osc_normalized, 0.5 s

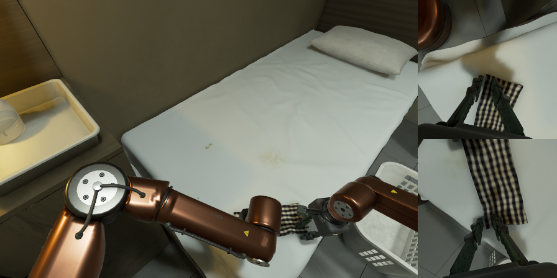R 650 -318 539, 5 10 -99, 98 17 7, 26. L 614 -108 538, 6 5 -100, 98 16 7, 25. Camera 404 2 1293, 66 2 -75, 3 -100 0

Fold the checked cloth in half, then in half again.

[0.054, 0.009, 0.005, 0.000, 0.000, 0.000, 0.88, 0.048, 0.008, 0.005, 0.000, 0.000, 0.000, 0.88]
